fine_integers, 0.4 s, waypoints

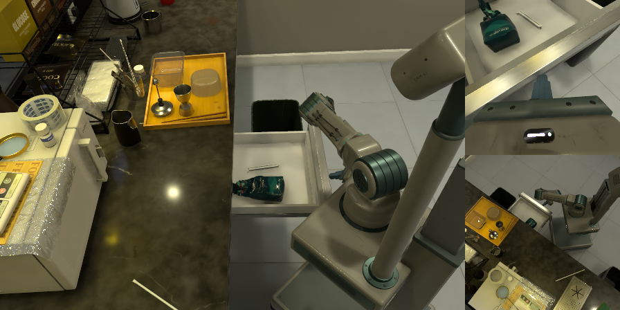R 334 -260 534, 72 18 -67, 25 -97 0, 0. Camera -189 703 1830, 52 -43 -74, -69 -72 -6
33426,-26006,53355,-27629,-3515,-12220,0

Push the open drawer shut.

39388,-19849,53422,-27238,-4177,-12218,0
